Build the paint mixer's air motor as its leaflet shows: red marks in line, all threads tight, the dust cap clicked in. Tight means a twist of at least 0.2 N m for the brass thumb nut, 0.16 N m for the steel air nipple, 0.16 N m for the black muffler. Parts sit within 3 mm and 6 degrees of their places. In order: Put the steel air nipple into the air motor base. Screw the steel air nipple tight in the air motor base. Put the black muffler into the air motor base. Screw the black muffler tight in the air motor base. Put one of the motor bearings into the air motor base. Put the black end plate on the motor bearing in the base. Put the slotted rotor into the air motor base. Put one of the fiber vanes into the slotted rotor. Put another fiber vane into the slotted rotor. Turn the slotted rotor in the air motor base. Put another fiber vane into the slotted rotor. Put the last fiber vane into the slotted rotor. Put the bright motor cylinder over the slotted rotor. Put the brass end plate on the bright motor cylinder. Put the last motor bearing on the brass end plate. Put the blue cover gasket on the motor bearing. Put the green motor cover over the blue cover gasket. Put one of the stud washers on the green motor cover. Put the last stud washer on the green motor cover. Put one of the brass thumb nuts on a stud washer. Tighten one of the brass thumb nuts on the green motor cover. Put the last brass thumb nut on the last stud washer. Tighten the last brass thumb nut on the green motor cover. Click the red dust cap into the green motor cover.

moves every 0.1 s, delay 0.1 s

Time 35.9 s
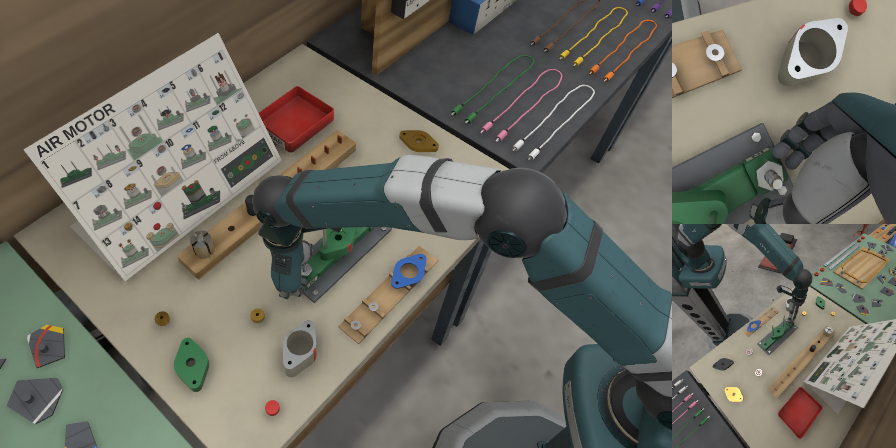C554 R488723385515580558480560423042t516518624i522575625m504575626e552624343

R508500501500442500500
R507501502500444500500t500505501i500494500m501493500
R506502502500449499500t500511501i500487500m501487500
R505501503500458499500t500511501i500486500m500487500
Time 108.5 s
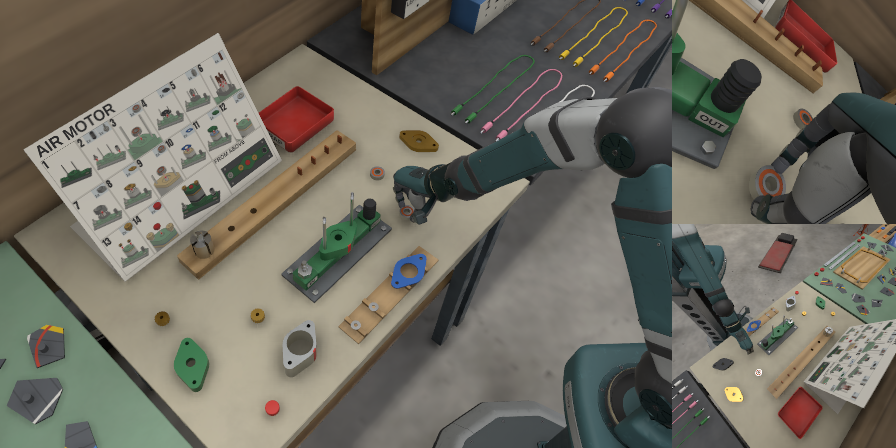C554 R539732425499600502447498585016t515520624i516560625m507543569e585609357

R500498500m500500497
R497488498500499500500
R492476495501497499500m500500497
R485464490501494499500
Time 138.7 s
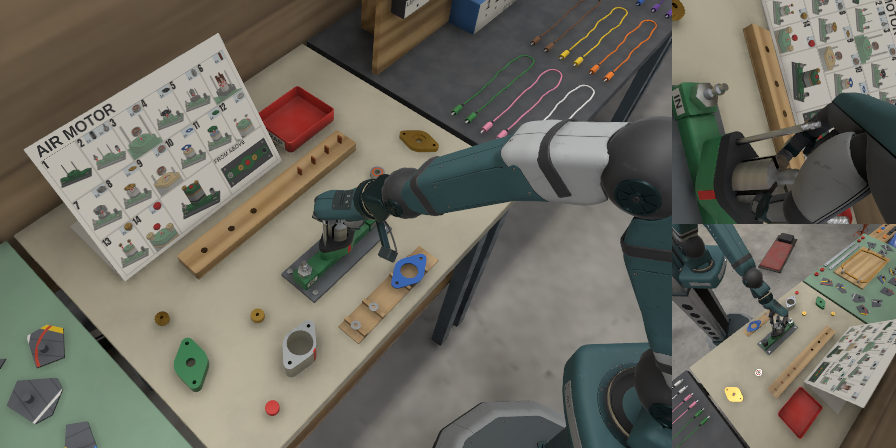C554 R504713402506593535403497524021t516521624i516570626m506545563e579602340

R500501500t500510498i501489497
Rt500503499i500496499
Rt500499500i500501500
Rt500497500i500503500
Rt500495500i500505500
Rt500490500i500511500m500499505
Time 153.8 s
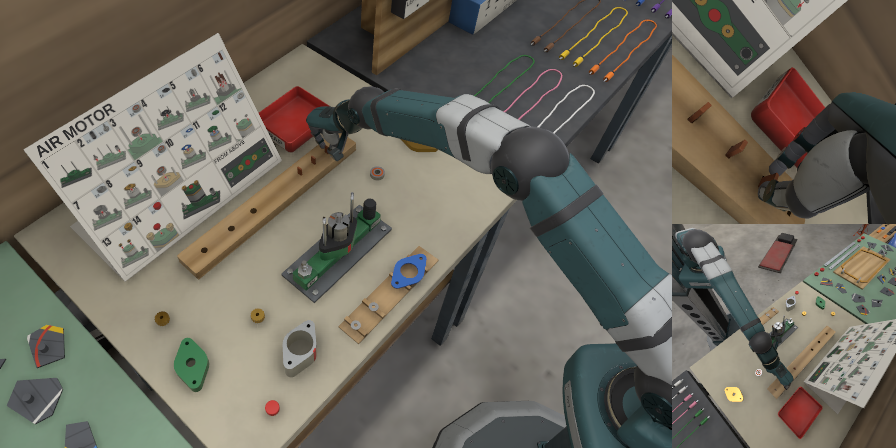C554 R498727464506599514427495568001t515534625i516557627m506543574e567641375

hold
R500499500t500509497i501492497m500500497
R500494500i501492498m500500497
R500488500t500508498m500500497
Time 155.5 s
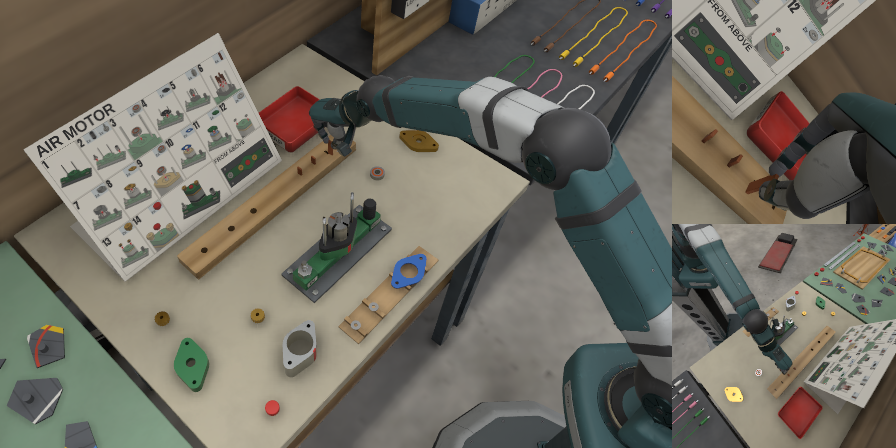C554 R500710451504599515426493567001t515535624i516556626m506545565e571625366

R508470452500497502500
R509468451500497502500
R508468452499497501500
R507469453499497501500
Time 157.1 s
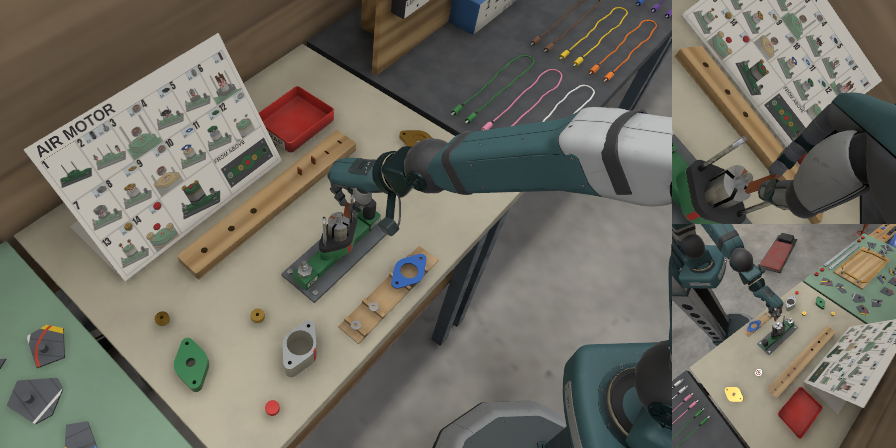C554 R508696400495599515418488556001t516534624i516556626m506545565e590596333

R500512499
R500511499
R500507500
hold
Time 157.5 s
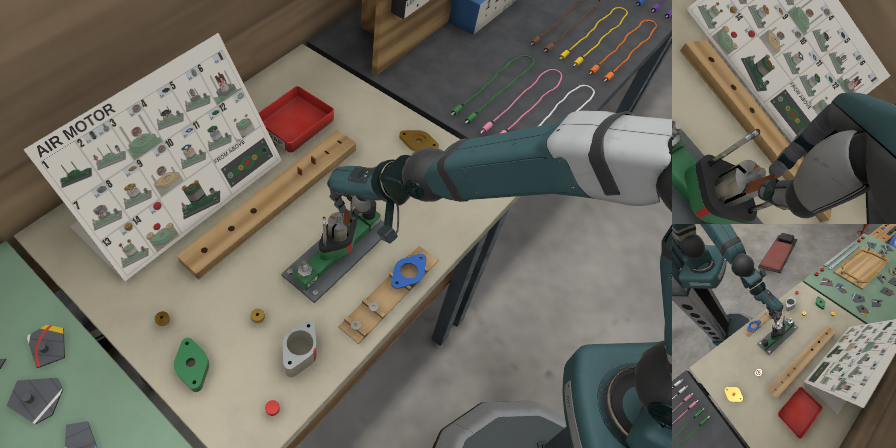C554 R508700400495599515418488556001t516535624i516556626m506545565e589597334

hold
hold
R500501501
R500501502500500500500
R500501501
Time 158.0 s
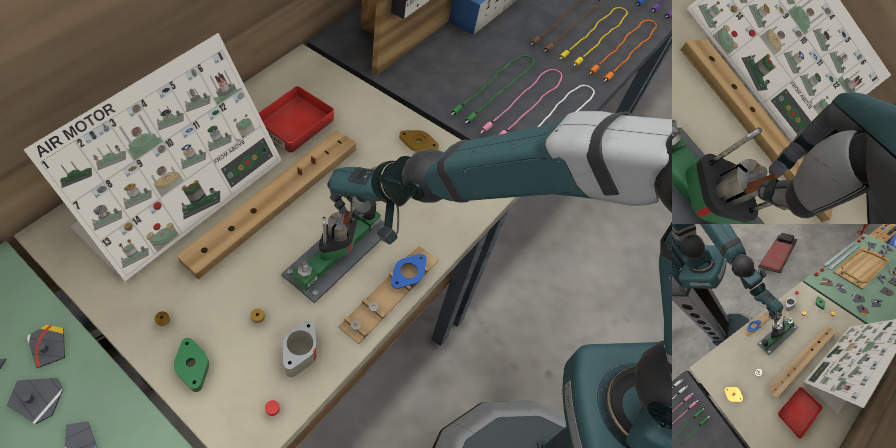C554 R508701400495599515418488556001t516535624i516556626m506545565e588597334

hold
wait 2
R500501501
R500502501
R499502501
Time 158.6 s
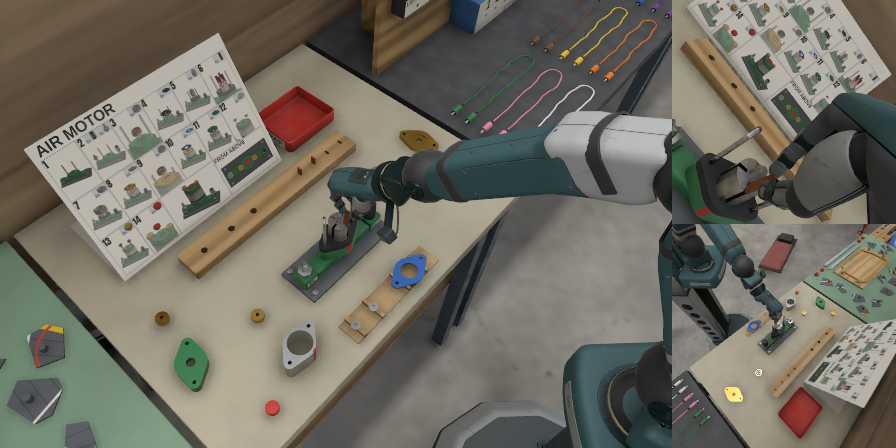C554 R508701400496599515418488556001t516535624i516556626m506545565e588597335

R499502500
R500502500
R501502500
hold
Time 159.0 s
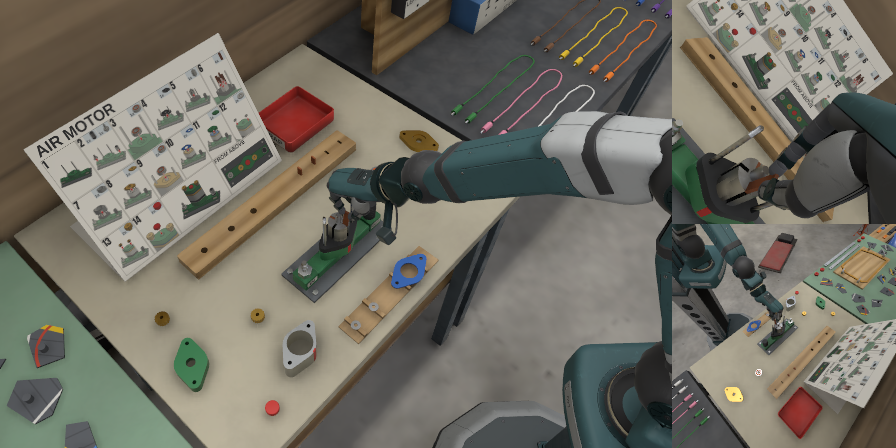C554 R507702401496599515418488556001t516535624i516556626m506545565e588598335

hold
hold
R499501500t501507499i501493498
R499502500t501506499i501494498m500499501
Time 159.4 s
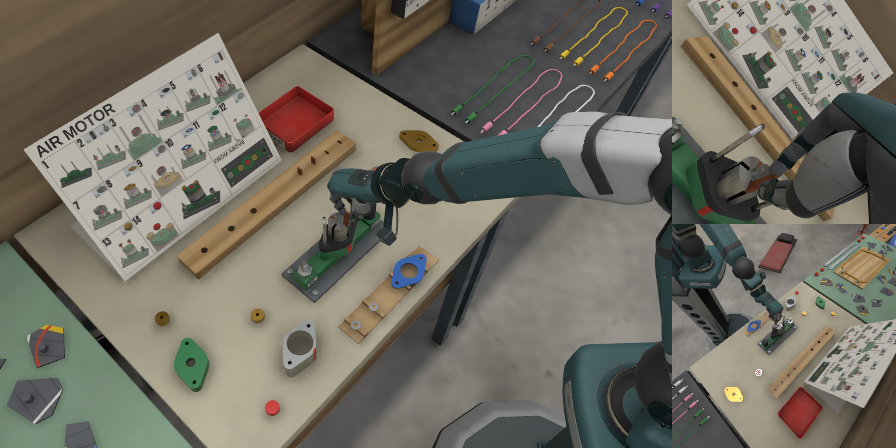C554 R508702401496599515418488556001t516534624i516556626m506545565e587598335

R499502500t501505499i501495499m500499502
R499502500
Ri501496499m500500502
Rt500503499i500496499
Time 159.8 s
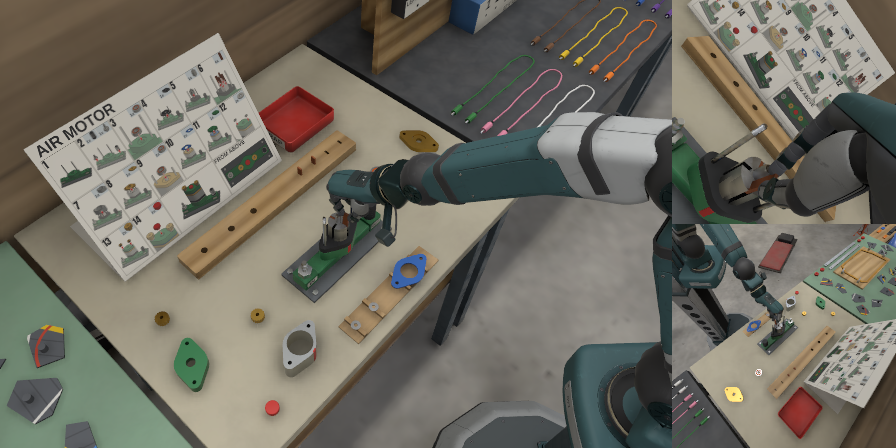C554 R507703401495599515418488556001t516534625i516556626m506544567e587598336

Rt500501500i500499500m500500499
R500500500t500499500i500501500m500500499
Rt500497500i500503500
Rt500495500i499505500
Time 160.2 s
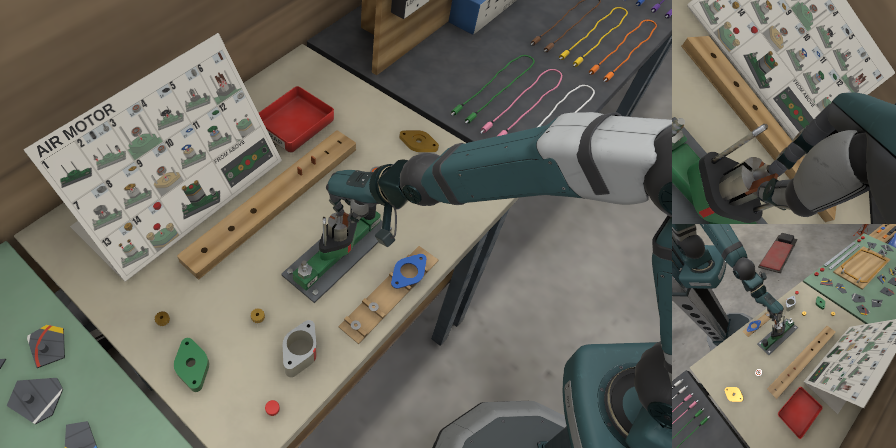C554 R507703401495599515418488556002t516533625i516557627m506544567e587598336

Rt500494500i499508499m500500502
Rt499498500i499505499m500501504
Rt500501499i500502499
Rm500501503
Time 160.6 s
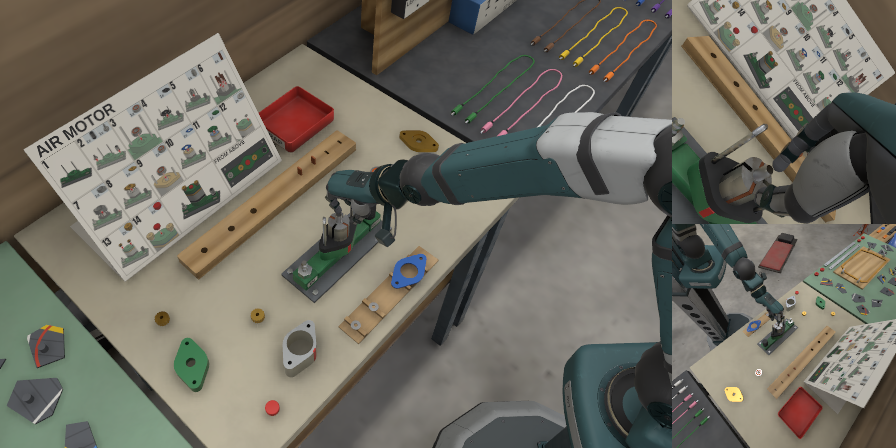C554 R507703401495599515418488556010t515529625i515564626m506544569e587598336

Rm500500502
Rm500500502
hold
Rm500500502
R500500500499501500500t500494500i500505500
R498498502494506502500m500499501
R497497504489513504500t500494500i500506500m500499501
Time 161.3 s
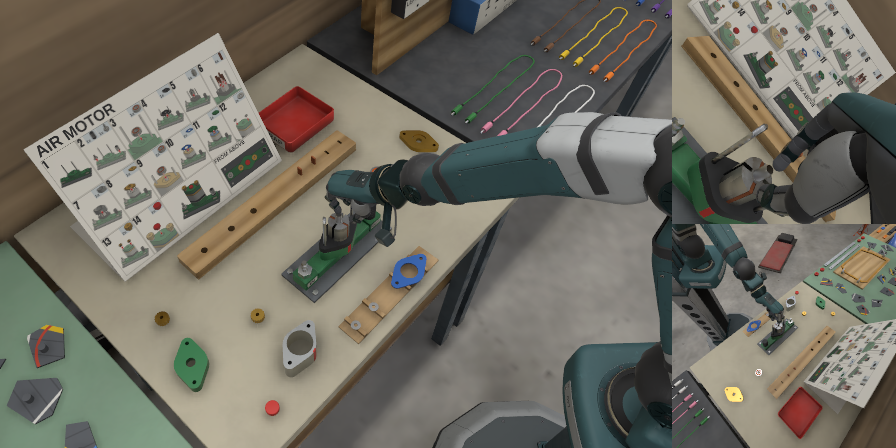C554 R507703401496599514418488556009t516530624i515564626m507545573e587598336

R496500506486518507500t500491500i500509500
R496505506485520508500t500495500i500505500
R496512506487518507500t500490500i500510500
R497517504490515506500
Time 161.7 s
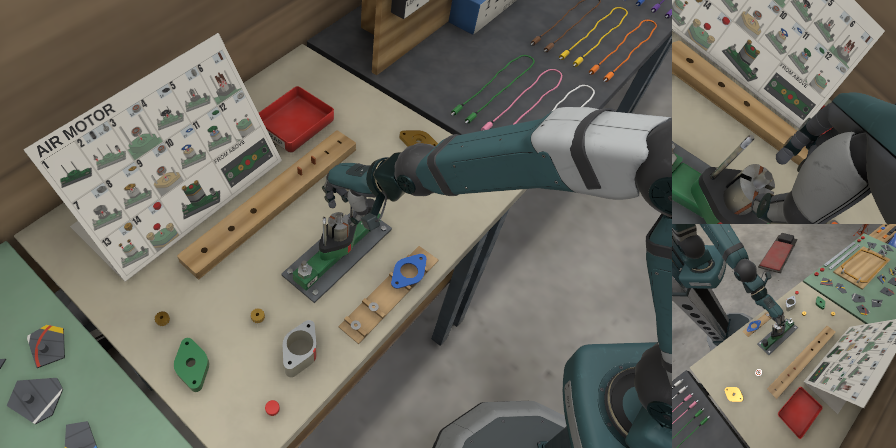C554 R505703402488599498434494575023t515521624i516573626m507544574e585599338

R500521502494509504500
R501520501t500507500i500495500
R501513501t500507500i500495500
Ri500495500
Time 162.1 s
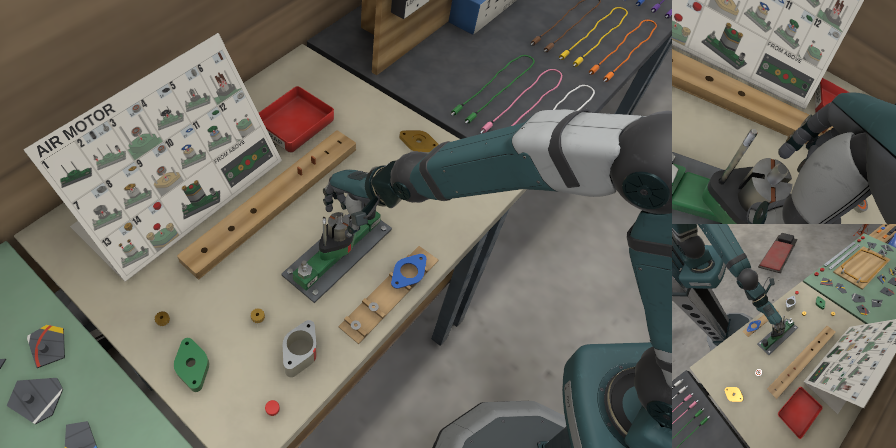C554 R504711403482598490445498584031t515515624i516579626m507544574e582602342

Rt500504500i500495500
Rt500499500i500495500
R500500500i500495500
Rt500502499i500497499
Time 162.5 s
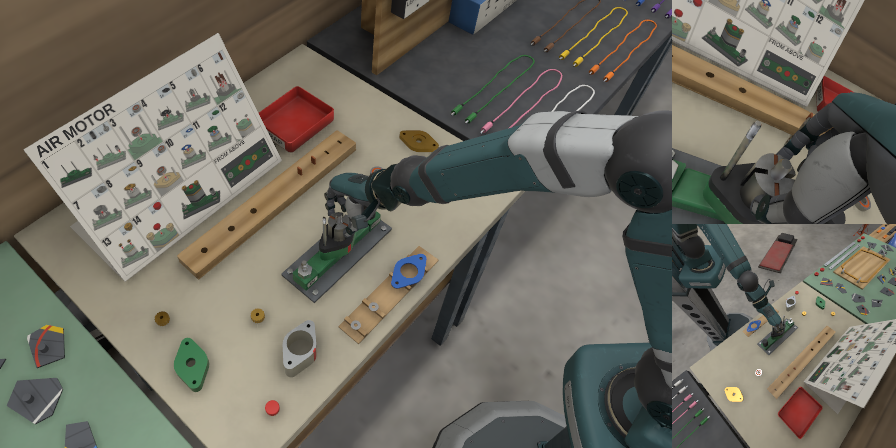C554 R504712403482598491445498584023t515520624i515572626m507544574e581603342

Rt500507499i500494498m500500497
R500500499501499499500
R499500499504492495500i501493499m500500497
R499500499508484490500m500500497
R498500498510479488500i501493499m500500497
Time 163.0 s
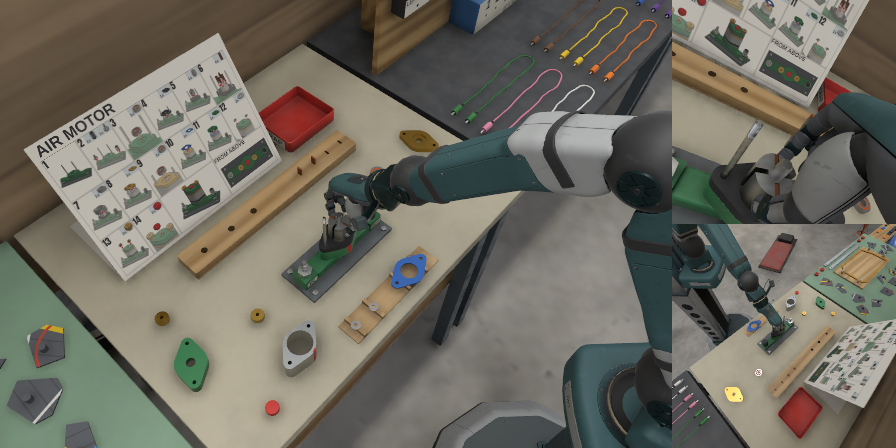C554 R504712403485598492442498581021t516521624i515572625m507544571e581603342

R497499498512478488500m500500497
R497499497513477489500
R498500497514477490500m500500497
R499500497515477492500
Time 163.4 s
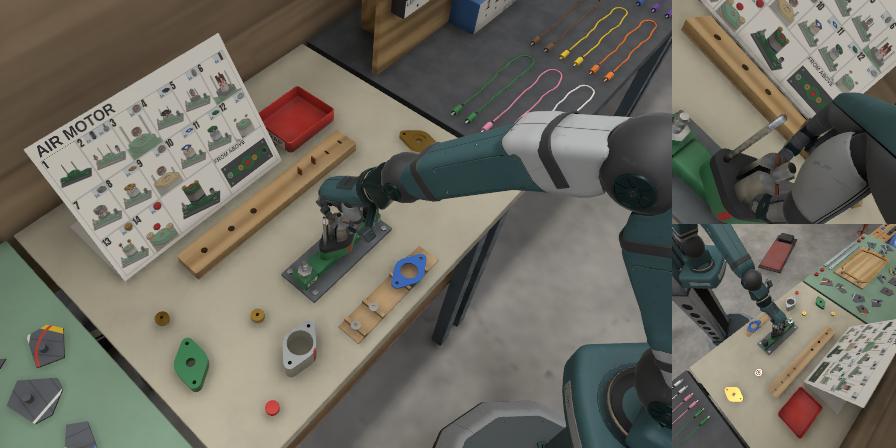C554 R504712403503600509417498555021t516521624i515571625m507544568e580603341

R499501497516478493500
R500501496516480494500m500501498
R500501497515482495500
R500501498509489497500
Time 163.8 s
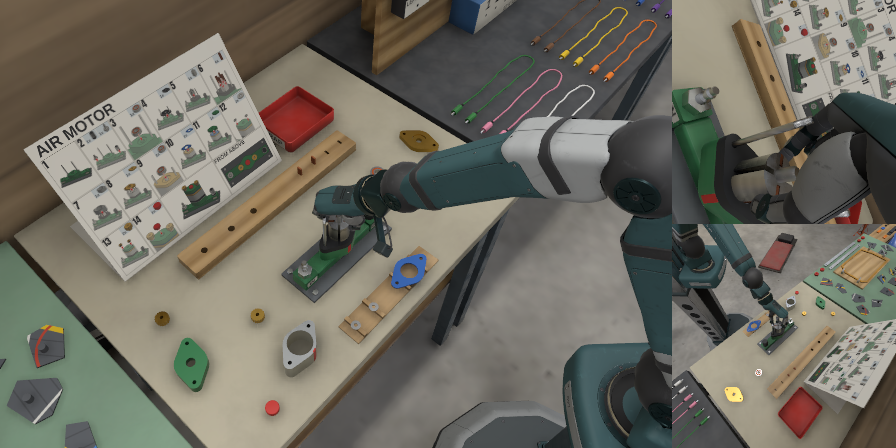C554 R504712403507595530405497531021t516521624i515571625m507544565e580603340

R500501499
hold
R500501499500500500500
hold
Rt499504499i500495499
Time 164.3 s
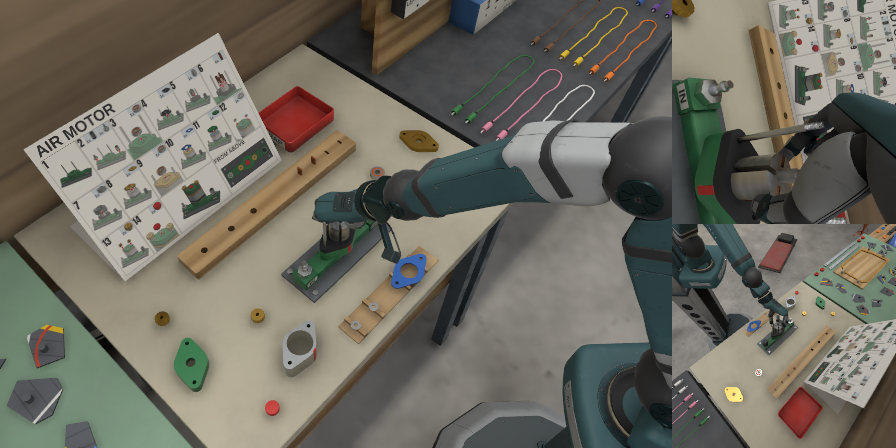C554 R504712402506592538402498521022t516521624i515571625m507545564e580602340

R500500500t500501500i500498500
Rt500499500i500501500
Rt501497500i501503500
Rt500495500i500505500
Rt500494500i500507500m500499504
Ri500505500m500500506
Rt500498500m500500506
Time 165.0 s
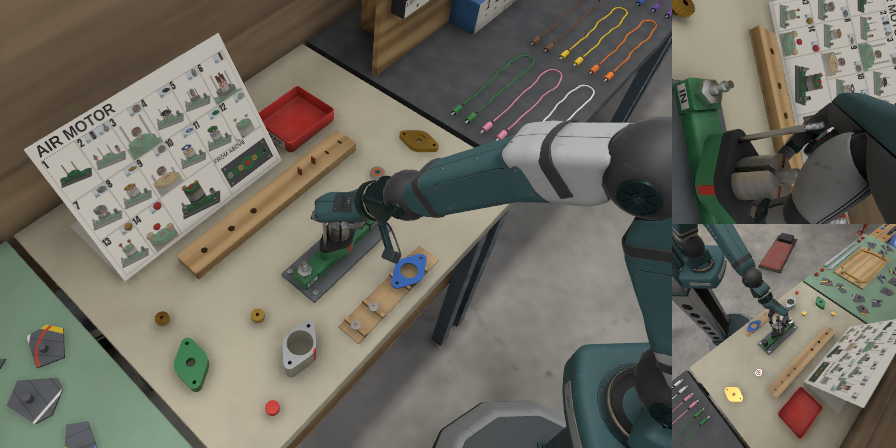C554 R504712402506592538402498521029t515517624i515577625m507544565e580602340

R500500500499501500500m500500506
R500500502492509503500
R500499504484519505500
R500499505480526508500m500500501
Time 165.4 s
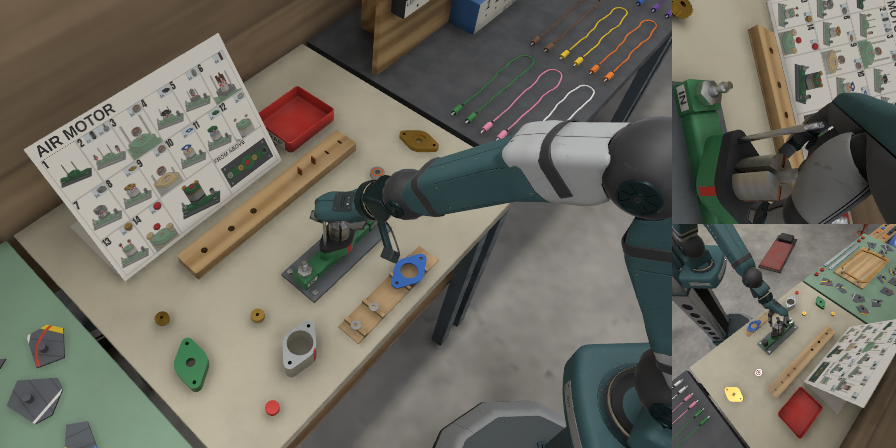C554 R504713402507594534403498526032t515514624i515579625m507544573e580602340

R501499504480528510500
R502499503481529512500m500500501
R503499503483530514500
R503500503485528515500
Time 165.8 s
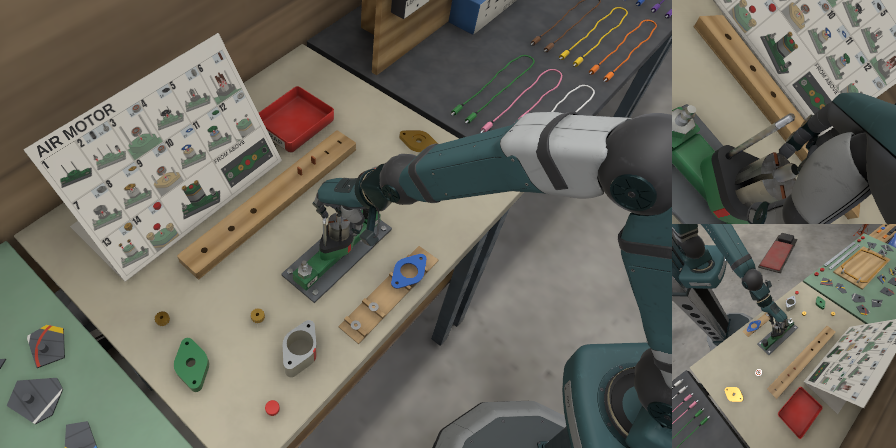C554 R504713403501600505421498561032t515514624i515579625m507544574e580603342

R503501503488524514500t500505500i500495500
R502500502493514509500
R501500501t500505500i500495500
Rt500504500i500495500
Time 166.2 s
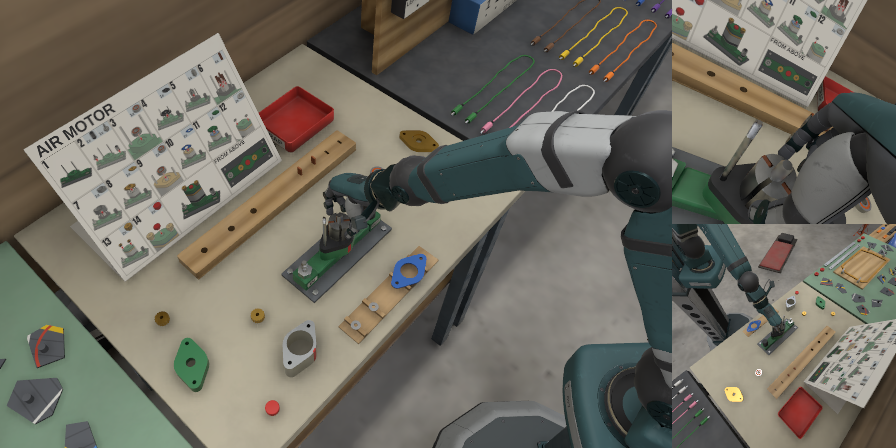C554 R504712403482598491445498584027t515517624i515576625m507544574e581603342

R500500500500500500500t500499500i500495500
Ri500495500
Ri500495500
Rt500502500i500498500
Rt500507500i500495499m500500498
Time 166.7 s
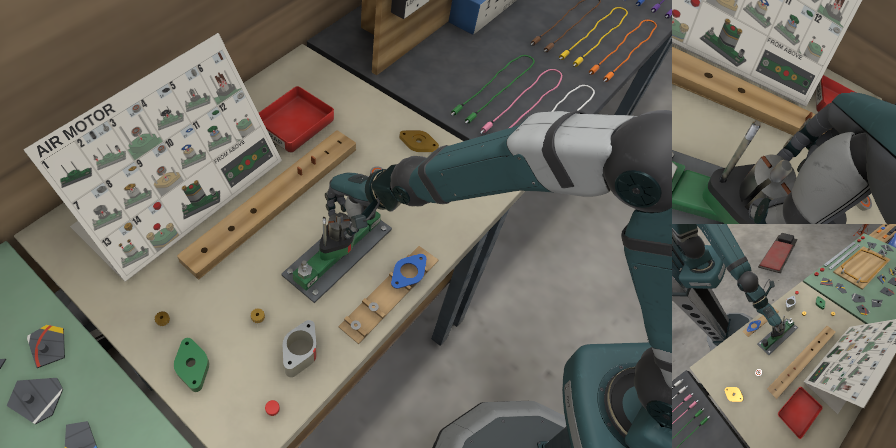C554 R504712403481598490446498584024t515518624i515570626m507544574e581603342

Rt500508499m500500497
R500500500501499499500t500508499i501493498
R499500500504492495500i501492499m500500497
R498499499508484490500m500500497
R497499499511479488500m500500497
